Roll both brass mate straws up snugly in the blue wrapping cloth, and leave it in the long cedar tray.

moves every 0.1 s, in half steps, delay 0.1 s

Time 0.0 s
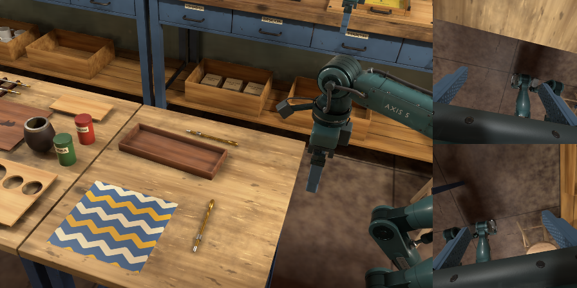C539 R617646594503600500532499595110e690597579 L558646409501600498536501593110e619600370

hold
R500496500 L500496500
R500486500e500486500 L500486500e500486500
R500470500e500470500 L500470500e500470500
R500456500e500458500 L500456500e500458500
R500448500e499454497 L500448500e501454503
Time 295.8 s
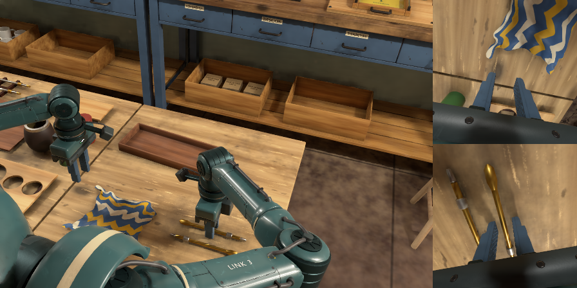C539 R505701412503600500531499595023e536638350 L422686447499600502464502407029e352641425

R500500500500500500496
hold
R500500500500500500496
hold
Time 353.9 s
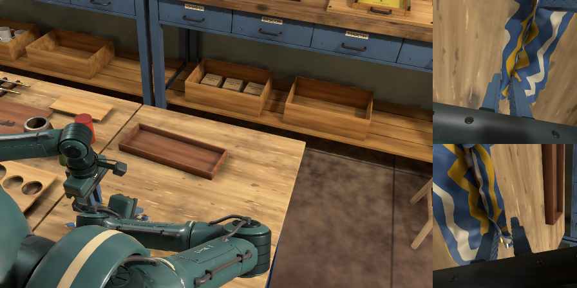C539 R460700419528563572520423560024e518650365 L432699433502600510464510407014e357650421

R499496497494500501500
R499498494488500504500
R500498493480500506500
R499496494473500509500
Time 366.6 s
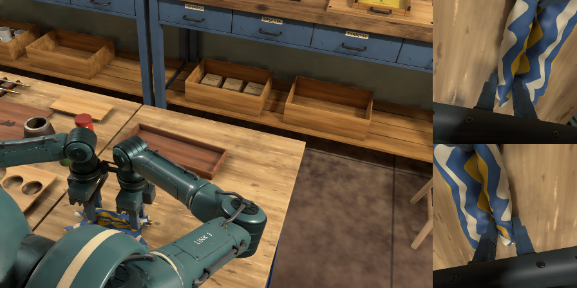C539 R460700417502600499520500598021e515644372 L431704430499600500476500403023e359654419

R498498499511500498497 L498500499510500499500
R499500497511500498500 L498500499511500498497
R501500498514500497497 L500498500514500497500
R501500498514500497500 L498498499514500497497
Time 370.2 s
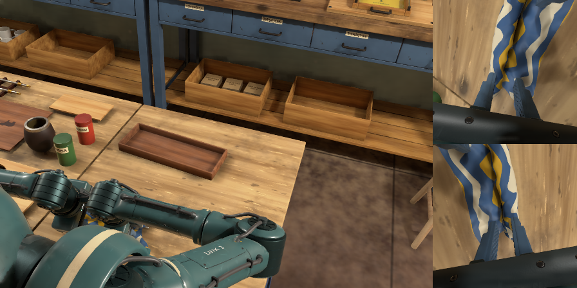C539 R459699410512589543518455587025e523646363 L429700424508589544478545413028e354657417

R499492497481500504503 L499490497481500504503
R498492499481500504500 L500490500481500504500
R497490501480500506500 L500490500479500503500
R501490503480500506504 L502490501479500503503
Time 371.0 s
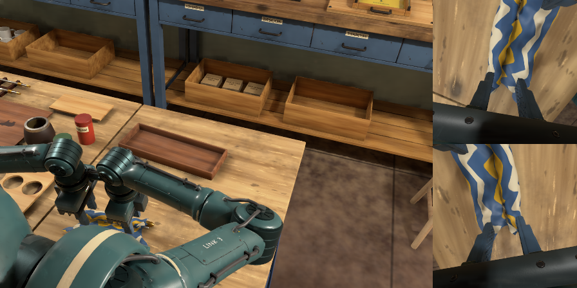C539 R459693410506598516520483596038e521642367 L430696424502599517476517404038e356654419

R501492503482500503500 L500494504482500505500
R502492504482500503500 L500494504482500505500
R501494503483500504500 L501494503483500504500
hold
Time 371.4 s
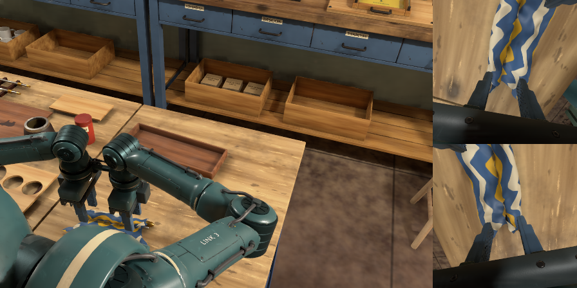C539 R459691411504600503520497598038e519641370 L429695425499600504476503403038e357653420

hold
hold
R500502493500500500503 L499502494500500500503
R499504487500500500495 L496504488500500500495
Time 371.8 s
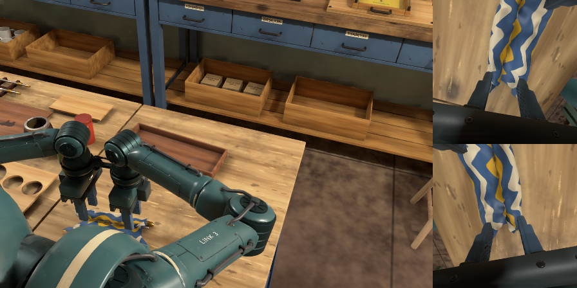C539 R459691411503600501520499598038e518641371 L429695425499600501476501403038e358652420

R499508483 L494506484
R497510482503500499500 L492508483503500499500
R496512481503500499496 L493510481
R496512481503500499493 L496512481
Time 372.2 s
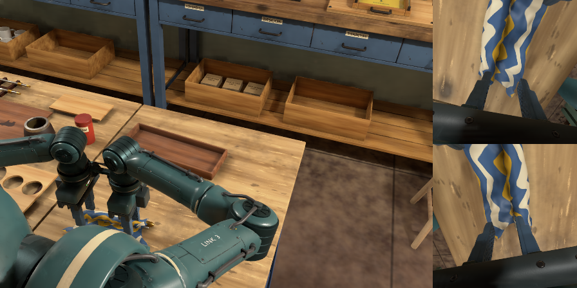C539 R458692408503600502520498598029e519642369 L428696421499600502476502403040e357653419

R497514482 L496514483503500499492
R498514485501500498496 L495514485
R498514489 L496514488503500499495
R498514492502500501497e504500498 L496516491500500500492
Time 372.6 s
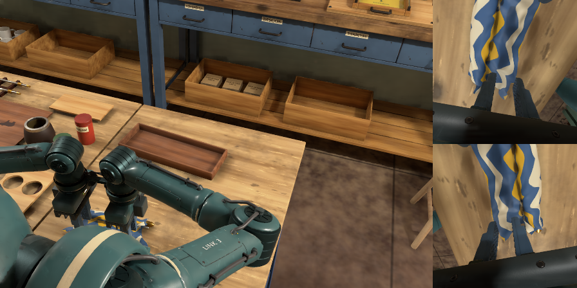C539 R458695404504600503520497598022e520644367 L427699418499600504476504403023e355655418

R499514494502500501500 L498516496500500500500
R500512496 L498516496
R498512496501500498500 L498512499503500499500
R498512499 L498510499
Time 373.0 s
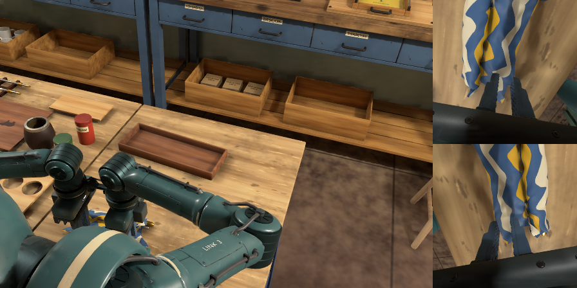C539 R458698403504600504520496598019e521644367 L427702417499600504476504403019e354657417

L500506500
R500502500500500500503 L500504500500500500503
hold
R500500500500500500495 L500500500500500500496
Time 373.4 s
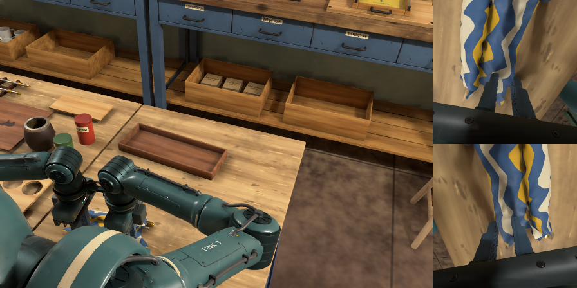C539 R457699403504600504520495598022e520645367 L427703417500600505476505403022e354657416

hold
hold
hold
R500502500 L498500499
R500504500502498501500 L498502496
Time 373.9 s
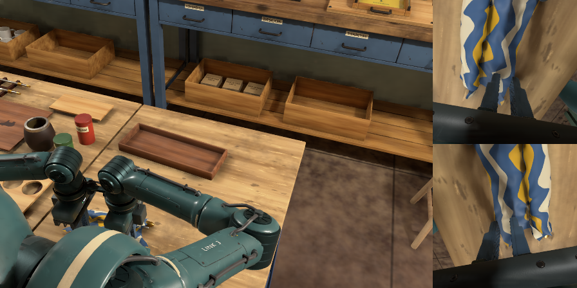C539 R457699403504600504520495598017e520645367 L427703417500600505476505403016e354657416

R500506500 L498506496
R500506500 L499506497
R500506500 L500506500
R500506500 L500506500
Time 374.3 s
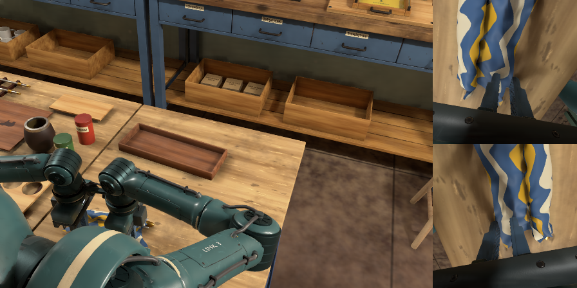C539 R457701403504600505519495598017e520645366 L426704416499600505476505403016e354658416

R500506500 L500506500
hold
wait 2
R500506500500500500497 L502506501499500502497
R500506500500500500496
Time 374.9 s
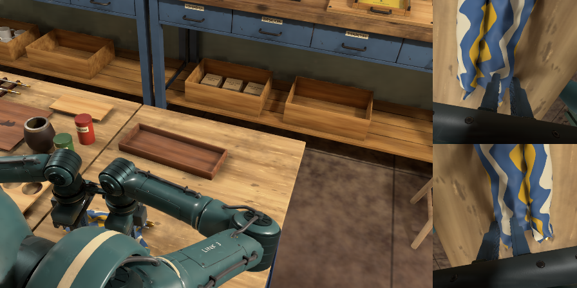C539 R457701403504600505519495598017e520645366 L426704416499600505476505403016e354658416

R501506503 L501504503500500500500
L500504504
R501504503
L501506503500500500497
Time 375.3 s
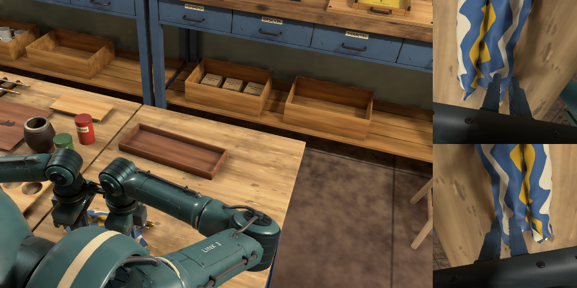C539 R457701403504600505519495598013e520645366 L426704416499600505476505403014e354658416

L501504503500500500496
hold
R501506503500500500497
L501506503
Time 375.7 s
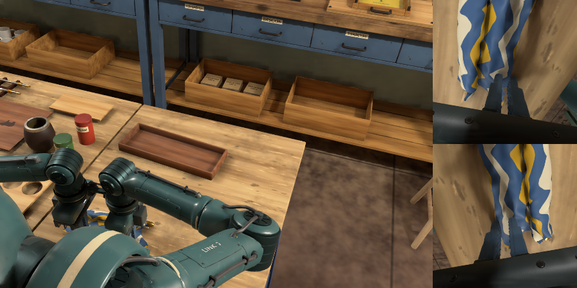C539 R457701403504600505519495598013e520645366 L427704417499600505475504403009e354658416

hold
hold
R501504503500502500497 L501504503
R502506504 L500504504
R502506504500500500504 L500504504500500500497
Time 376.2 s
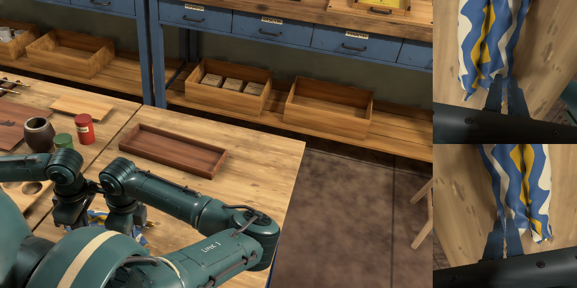C539 R457701404503600505519495598005e520645366 L427704417499600505475504403009e354658416

L500506504
hold
R502504501500500500497 L501504503500500500505
hold
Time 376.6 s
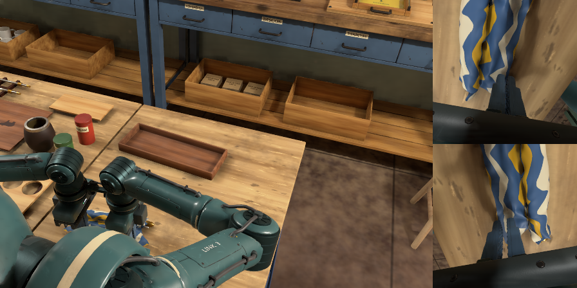C539 R457701404503600505519495598008e520645366 L427704417499600505475504403003e354658416

R502506501
R502506501500500500508 L500506500
hold
hold
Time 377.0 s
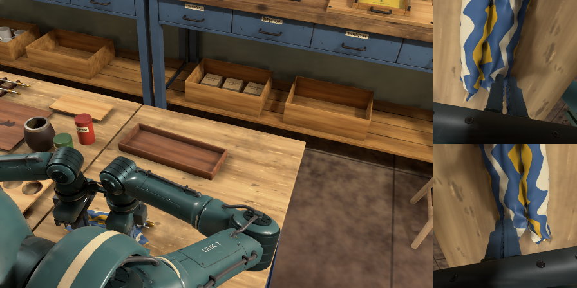C539 R458701404503600505519494598006e520645366 L427704417499600505475504403007e354658416

R501506498498500499497
hold
L500504500
R502506501500500500508
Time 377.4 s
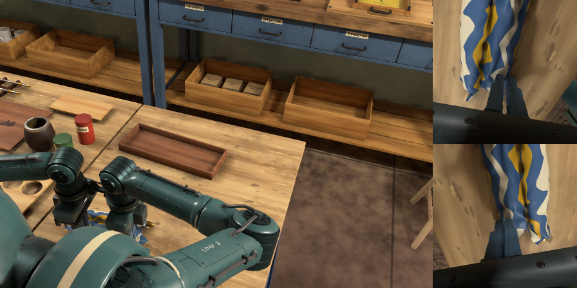C539 R457701404504600504519495598001e520645367 L427704417499600505475504403007e354658416

L500506500
hold
R501504498
R501506498500502500497 L500504500500500500497
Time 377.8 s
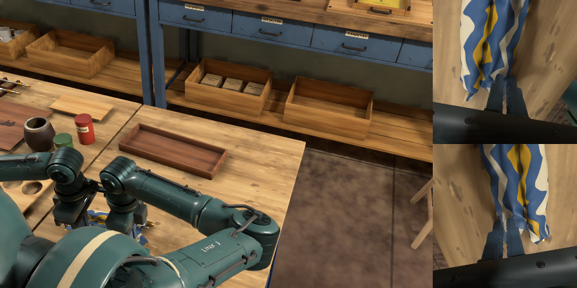C539 R458701404503600505519495598007e520645367 L427704417499600505475504403007e354658416

L499506502
R502506501
R502506504500500500507 L500504504500500500507
hold
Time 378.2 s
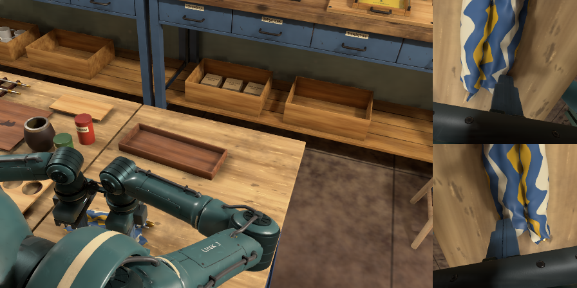C539 R457701404503600505520495598000e520645366 L427704417499600505475504403000e354658416

R501506503498500499497 L500506504
R502506501 L499506502500500500497
R502504501500500500500
R502506501
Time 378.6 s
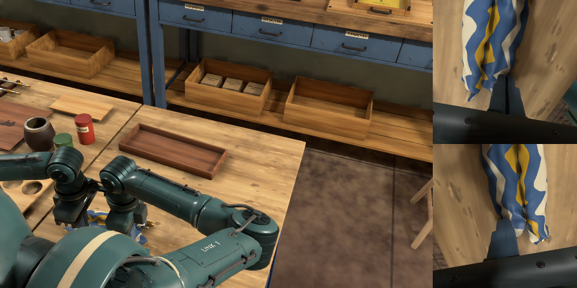C539 R457701405504600505520495598000e520645367 L427704418499600505475505403000e354658416

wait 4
R502504501
hold
R502506501
hold
hold
R502502501 L499504502
R504500500498500499500 L499500502
R503496502 L499496502
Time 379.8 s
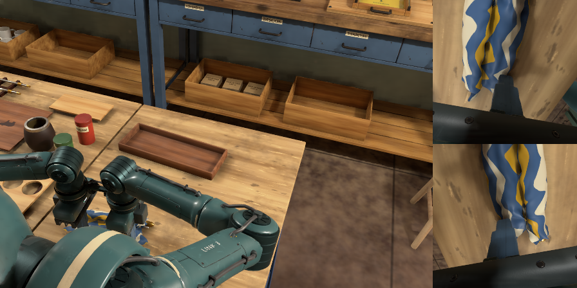C539 R458701405503600505520495598000e520645367 L427704418499600505475505403000e354658416

R502492501 L501492503500498500500
R501488503 L501488503
R501486503 L502486504
R501486506497500501500 L501486506497500501500
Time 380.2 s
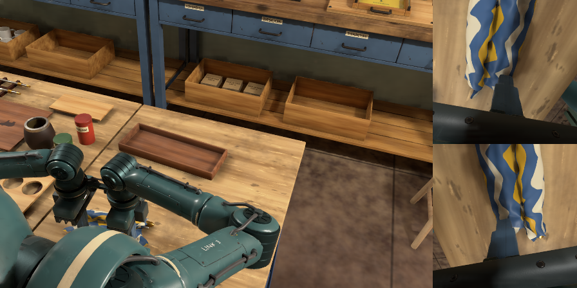C539 R458699405504600504520495598000e520645367 L427703419499600505476504403000e354657417

R501488506 L501486506
R500488507496500500500 L502488508496500502500
R500488507494500501500 L502488508496500502500
R502490508494500501500 L502490508494500501500
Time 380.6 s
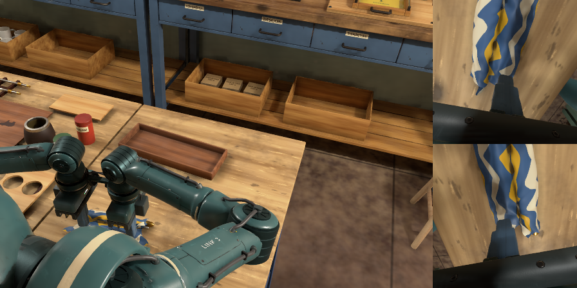C539 R458696406504600502520498598000e520643368 L427700420498600502476502403000e355656418

R504490509494500501500 L504490509494500501500
R502492511494500501500 L504492509493500500500
R501492513492500502500 L502492511493500500500
hold
